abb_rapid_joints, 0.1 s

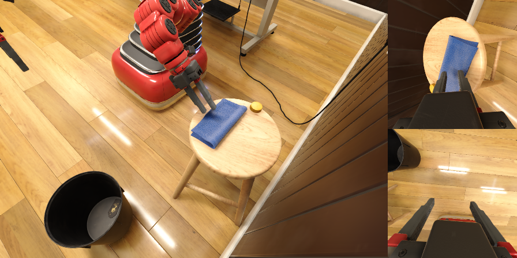R joints 3 29 -20 3 -2 -33 37, 639 99 554, 0 0 -100, 0 -100 0, 80. L joints 33 5 25 30 12 -39 -2, 346 620 509, -12 66 -74, 42 -64 -64, 24. Torso joints 321. Camera 668 821 957, -44 -34 -83, -66 75 5
T_ROB_R: MoveAbsJ [2.9,28.9,-20.3,3.2,-2.2,-33.5,37.1], vmax, fine, tool0;
T_ROB_R: g_MoveTo 80.0;
T_ROB_L: MoveAbsJ [33.0,4.6,24.9,30.5,12.3,-38.9,-1.9], vmax, fine, tool0;
T_ROB_L: g_MoveTo 24.5;
Set_torso [321.1];

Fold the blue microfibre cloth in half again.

T_ROB_R: MoveAbsJ [3.0,29.0,-20.3,3.3,-2.1,-33.5,37.1], vmax, fine, tool0;
T_ROB_L: MoveAbsJ [26.2,7.9,28.0,26.3,21.3,-39.6,12.9], vmax, fine, tool0;
T_ROB_L: g_MoveTo 29.5;
Set_torso [320.0];
